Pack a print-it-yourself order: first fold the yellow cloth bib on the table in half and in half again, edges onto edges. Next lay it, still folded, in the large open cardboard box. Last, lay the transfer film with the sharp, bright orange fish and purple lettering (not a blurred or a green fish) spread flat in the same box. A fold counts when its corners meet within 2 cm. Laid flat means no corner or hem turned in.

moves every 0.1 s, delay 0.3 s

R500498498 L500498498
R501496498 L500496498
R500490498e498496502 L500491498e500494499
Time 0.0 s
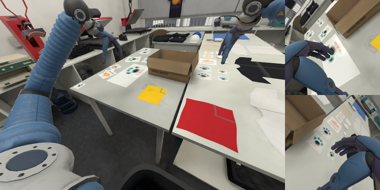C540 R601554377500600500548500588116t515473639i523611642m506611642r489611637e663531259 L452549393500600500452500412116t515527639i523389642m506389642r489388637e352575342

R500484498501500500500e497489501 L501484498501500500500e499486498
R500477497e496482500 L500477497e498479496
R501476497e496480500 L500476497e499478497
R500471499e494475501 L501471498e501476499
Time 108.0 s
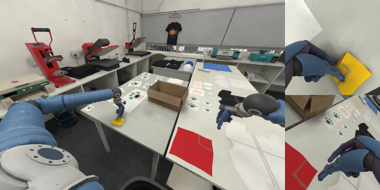C533 R612615343488599496540508591016t517518644i515567642m506533580r491531570e685567225 L446659398477582448467443425005t516473644i515442641m506465576r491469570e348583339

L502485503517500492500
L501483501517500492500
L501484500514500494500
L501488499509500496500
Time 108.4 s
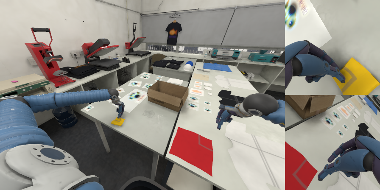C533 R612615343488599496540508591016t517518644i515567642m506533580r491531570e685567225 L448657403486594470461467414005t516474644i515443642m506466578r491469571e342572334

L500493499504500497500
hold
L500498499
hold
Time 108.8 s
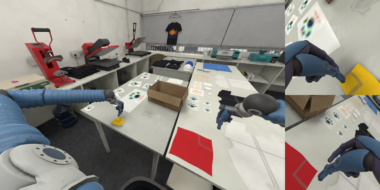C533 R612615344488599496540508591016t517518644i515567642m506533580r491531570e685567226 L449652404494599487459485410005t516475644i515443642m506466578r491469571e339562330

L500498498501499500500
L497499492504499499500
L493500484508500497500
L490500477511500495500
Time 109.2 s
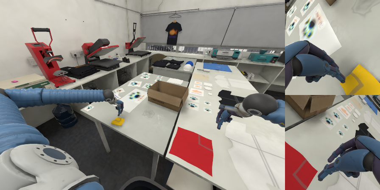C533 R612615343488599496540508591016t517518644i515567642m506533580r491531570e685567226 L449652404495599487460486409005t516475644i515443642m506466578r491469571e339562330

L489502473512500495500
L491507476509501496500
L494512482505501497500
L497512490
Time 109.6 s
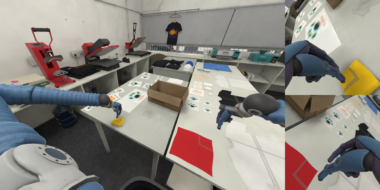C533 R612615343488599496540508591016t517518644i515567642m506533580r491531570e685567226 L446653397500600502460502408005t516475644i515443642m506466578r491469571e336547324

L499508495
L499504495
L498502493
R501498497 L497500492
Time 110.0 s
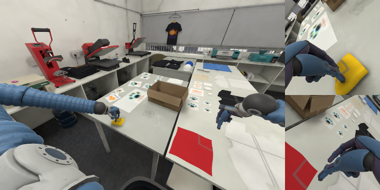C533 R612615344488599496540509591016t517518644i515567642m506533580r491531570e685567226 L444658393503600506459507409005t516475644i515443642m506466578r491469571e336544322

L497500491
L498500492
L499499494
L499499496
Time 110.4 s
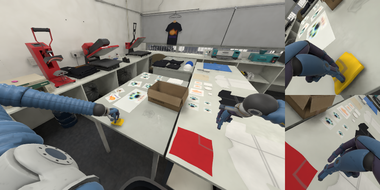C533 R612615343488599496540508591016t517518644i515567642m506533580r491531570e685567226 L443659390503600506459507409005t516475644i515443642m506466578r491469571e336543322

L500499497t498499500
hold
hold
L500501498
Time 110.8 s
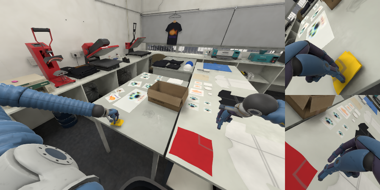C533 R612615344488599496540508591016t517518644i515567642m506533580r491531570e685567226 L442659388503600506459507409005t516474644i515443642m506466578r491469571e336542321

L500503498t498500500
L500504498
Lt498499500
L500499499t498499500
L501495500
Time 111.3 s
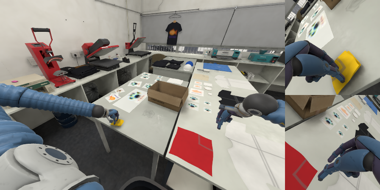C533 R612615344488599496540508591016t517518644i515567642m506533580r491531570e685567226 L442660388503600506459507409005t515474644i515443642m506466578r491469571e336543321

L503493503498499501500
L506492507495499502500
L510494512493500503500
L512496515493501504500t499500500
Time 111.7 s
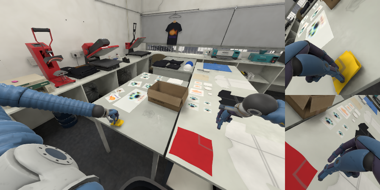C533 R612615344488599496540508591016t517518644i515567642m506533580r491531570e685567226 L442659388502600505459506409004t515474644i515443642m506466578r491469571e336543322

L508498510
L503498503499500501500
Lt499500500
L500497498
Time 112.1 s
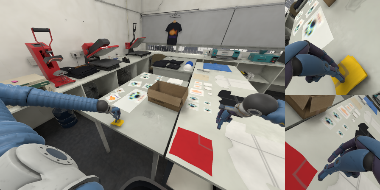C533 R612615344488599496540508591016t517518644i515567642m506533580r491531570e685567226 L446658393498600496459495409004t515474644i515443642m506466578r491469571e337551326

hold
hold
L500503499
L500508499
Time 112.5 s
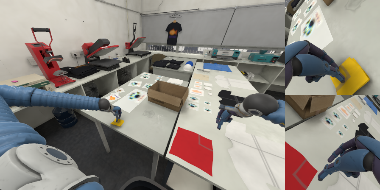C533 R612615343488599496540508591016t517518644i515567642m506533580r491531570e685567226 L446658394498600496459495409005t516474645i515443642m506466578r491469571e337551326

L500509498
L500506499
L501502499500500500500
L500502498
